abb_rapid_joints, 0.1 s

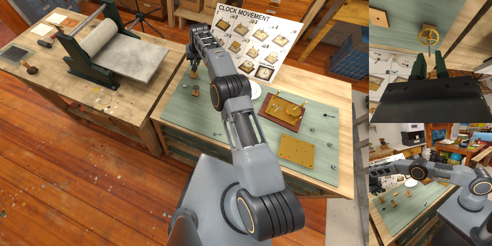R joints -36 73 30 -2 64 9, 620 398 120, 20 11 -97, -46 89 0, 22. Torso joints 522. Base. Camera -3 191 729, 40 17 -90, 39 -92 0
MoveAbsJ [-35.9,72.8,30.5,-1.9,63.8,9.0], vmax, fine, tool0;
g_MoveTo 22.4;
Set_torso [522.5];
Set_base [0.0,0.0,0.0];

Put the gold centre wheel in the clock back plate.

MoveAbsJ [-35.9,74.9,30.7,-2.4,61.6,9.2], vmax, fine, tool0;
